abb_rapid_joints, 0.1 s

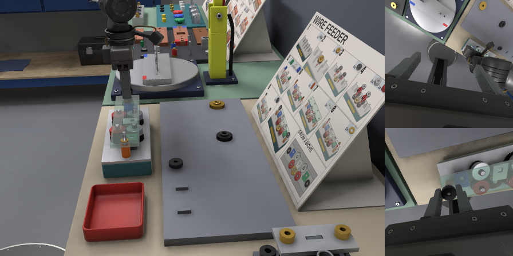R joints 75 24 -97 116 -85 -19 19, 406 -157 101, 1 -1 -100, -28 -96 0, 29. L joints 141 -4 -120 97 -49 46 -165, 457 -10 447, 0 0 -100, 0 -100 0, 110. Torso joints 876. Camera 196 -1110 504, 33 82 -47, 93 -38 -2
T_ROB_R: MoveAbsJ [75.1,23.9,-97.2,116.4,-84.6,-18.7,18.7], vmax, fine, tool0;
T_ROB_R: g_MoveTo 28.6;
T_ROB_L: MoveAbsJ [140.8,-4.0,-120.0,97.0,-48.9,46.3,-165.3], vmax, fine, tool0;
T_ROB_L: g_MoveTo 110.0;
Set_torso [875.5];

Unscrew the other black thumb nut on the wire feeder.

T_ROB_R: MoveAbsJ [75.4,24.1,-97.8,116.6,-83.8,-18.7,-2.4], vmax, fine, tool0;
T_ROB_R: g_MoveTo 25.7;
